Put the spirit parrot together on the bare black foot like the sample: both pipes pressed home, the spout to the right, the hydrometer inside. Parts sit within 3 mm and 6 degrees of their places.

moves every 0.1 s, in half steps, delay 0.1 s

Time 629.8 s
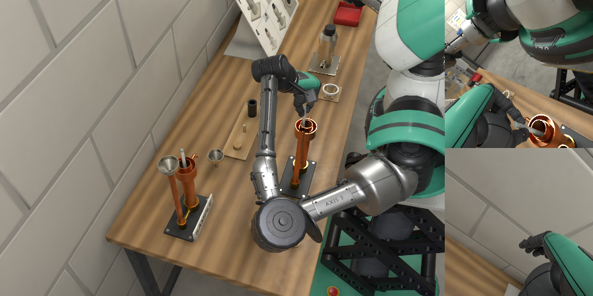C550 R505662533500600500406500534096t515488623i521606624m504606625r487607622l472604602e589669547 L545695442505600504422506437000t515463625i516444626m506456573r490459565l479461558e518677350

hold
hold
L504498499
L509498498
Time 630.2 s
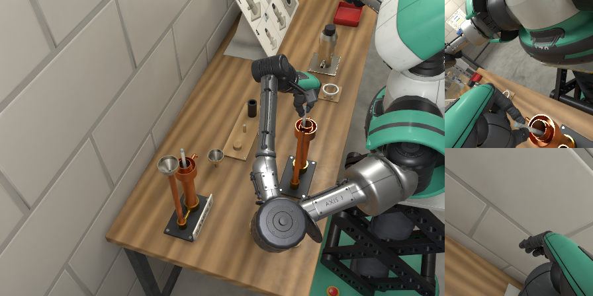C550 R505662533500600500406500534096t515488623i521606624m504606625r487607622l472604602e589669547 L545695442505600504422506437000t515463625i516444625m507456571r490460563l479461557e518677350

L513500496m500500499r500500499
L513500496
L513500494
L513500494i500503499
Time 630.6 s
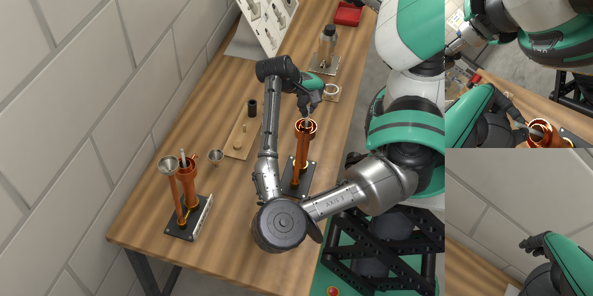C550 R505662533500600500406500534096t515488623i521606624m504606625r487607622l472604602e589669547 L547695441505600504422506437000t515463625i516444625m507456571r490460563l479461557e518677349

L513500494
L511500496
hold
hold
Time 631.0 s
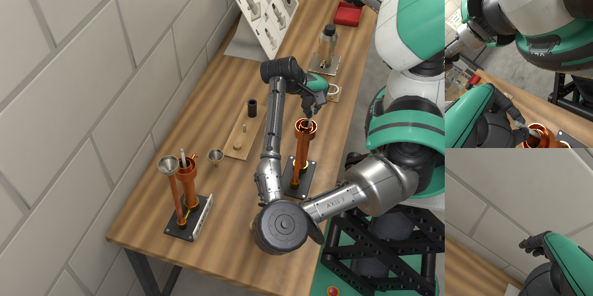C550 R505662533500600500406500534096t515488623i521606624m504606625r487607622l472604602e589669547 L549695440505600504422506437000t515462625i516443625m507456571r490460563l479461557e519677348

L498498500
L494498499
L491500496
L491500496
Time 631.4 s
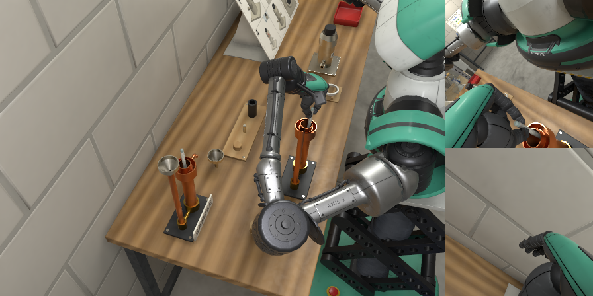C550 R505662533500600500406500534096t515488623i521606624m504606625r487607622l472604602e589669547 L549695440505600504422506437000t515462625i516443625m507456571r490460563l479461557e519677348

L491500496
L492498497
hold
hold
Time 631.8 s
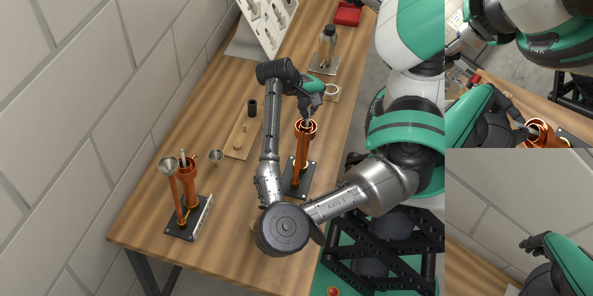C550 R505662533500600500406500534096t515488623i521606624m504606625r487607622l472604602e589669547 L547695439505600504422506437000t515462625i516443625m507456571r490460563l479461557e519678347

L500500500
hold
hold
hold
